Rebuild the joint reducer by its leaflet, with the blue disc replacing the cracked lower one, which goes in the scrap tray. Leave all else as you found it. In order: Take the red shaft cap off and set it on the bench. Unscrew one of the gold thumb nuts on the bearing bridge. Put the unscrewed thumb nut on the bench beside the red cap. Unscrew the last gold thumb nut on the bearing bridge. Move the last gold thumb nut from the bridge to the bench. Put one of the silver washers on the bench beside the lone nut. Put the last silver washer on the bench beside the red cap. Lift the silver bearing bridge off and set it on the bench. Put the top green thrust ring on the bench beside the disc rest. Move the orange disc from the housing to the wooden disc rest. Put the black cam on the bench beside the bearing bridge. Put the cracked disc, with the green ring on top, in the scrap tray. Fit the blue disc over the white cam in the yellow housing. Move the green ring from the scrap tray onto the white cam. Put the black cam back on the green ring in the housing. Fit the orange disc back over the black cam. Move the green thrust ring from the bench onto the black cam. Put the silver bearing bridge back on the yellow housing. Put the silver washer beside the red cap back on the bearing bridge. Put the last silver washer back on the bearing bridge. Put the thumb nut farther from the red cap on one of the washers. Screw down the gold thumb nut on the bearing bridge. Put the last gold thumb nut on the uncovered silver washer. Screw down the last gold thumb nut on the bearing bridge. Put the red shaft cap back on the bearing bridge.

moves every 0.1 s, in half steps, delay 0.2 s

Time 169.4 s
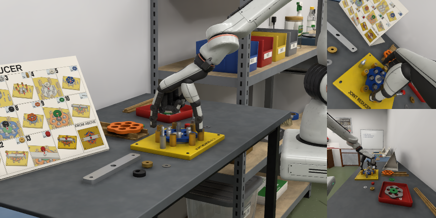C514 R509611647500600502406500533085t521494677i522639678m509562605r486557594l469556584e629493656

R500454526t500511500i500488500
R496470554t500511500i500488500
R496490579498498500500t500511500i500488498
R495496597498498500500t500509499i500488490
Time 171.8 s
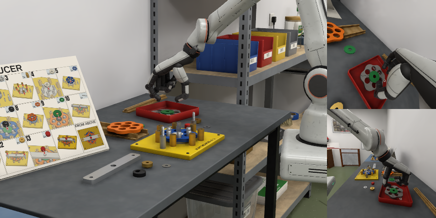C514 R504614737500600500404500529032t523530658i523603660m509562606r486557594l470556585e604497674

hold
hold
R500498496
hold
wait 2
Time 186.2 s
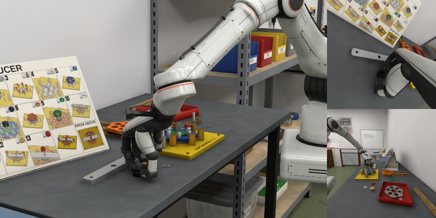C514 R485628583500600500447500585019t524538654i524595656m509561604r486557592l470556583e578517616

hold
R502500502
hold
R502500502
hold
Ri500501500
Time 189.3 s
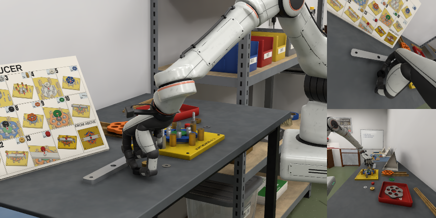C514 R485626583500600500447500585014t524541654i525591656m509562590r486558581l469559573e579516617

R536452584
R539452589500502498500
R539450591502504498500
R539456591
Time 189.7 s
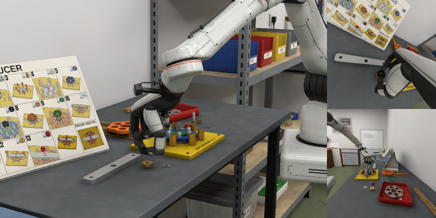C514 R490615596499600500448500585015t524541654i525591656m509563589r485560580l469559572e587506627

R541462593502502500500
R541472597502504500500r500502499
R541484599
R543494599502504498500
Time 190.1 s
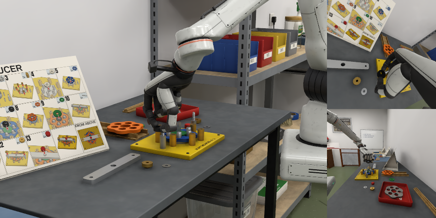C514 R499606616500600499449501586015t524541654i525591656m509563589r485560580l469559572e600498640

R543496599
R539498589
R531500572502504500500
R522510551
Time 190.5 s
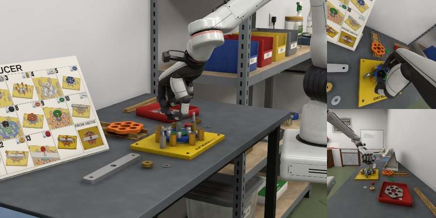C514 R508604637500600499451501587015t524541654i525591656m509563589r486561579l469559572e613493650

R510526525
R503528510
R500514502
hold
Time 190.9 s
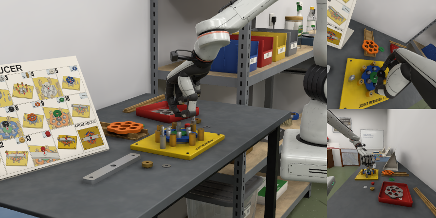C514 R513607649500600499452501588015t524541654i525591656m509563589r486561579l469559572e619493653

hold
hold
hold
hold
hold
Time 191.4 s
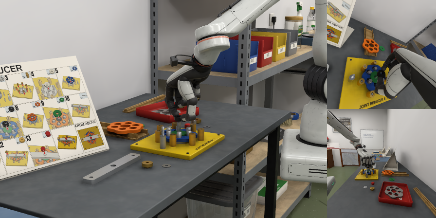C514 R513609649500600500453500588015t524541654i525591656m509563589r486561579l469559572e618493653

hold
R500500500
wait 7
R504502502
R504504502
R504506500
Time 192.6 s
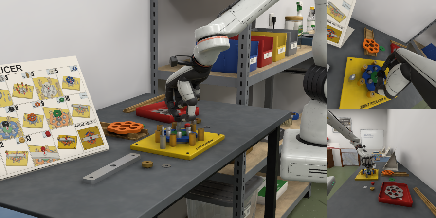C514 R513609649500600500453500588015t524541654i525591656m509563589r486561579l469559572e617493653

R502508500
R502510502
R500508502
R500508502
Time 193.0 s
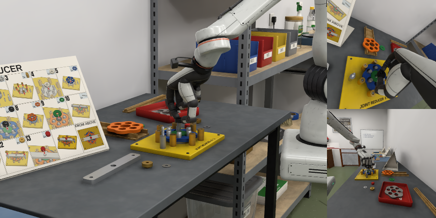C514 R513610648500600500453500588015t524541654i525591656m509563589r486561579l469559572e617493652

R502508502
R502508502
R502508502
R502508502
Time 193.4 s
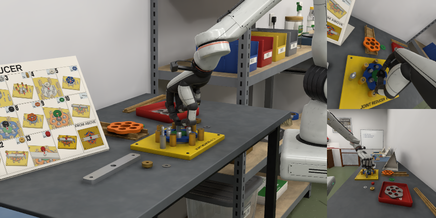C514 R513613648500600500453500588015t524541654i525591656m509563589r486561579l469559572e616493652

R502508502
R502510502
R502510502
R502508502t502507498i501494498
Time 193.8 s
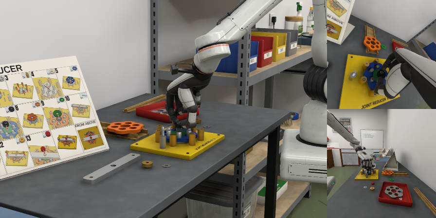C514 R513614648500600500452500588015t524541654i525591656m509563589r486561579l469559572e615493652

R502508502
R502506502
R500502502
hold
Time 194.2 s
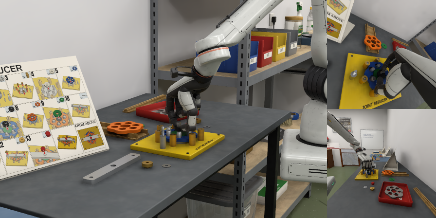C514 R513617649500600500453500588015t525541654i525591656m509563589r486561579l469559572e613493651

hold
Rt500505498i501495498
R502496502t500502500i500498500
R502490502t500499500i500501500
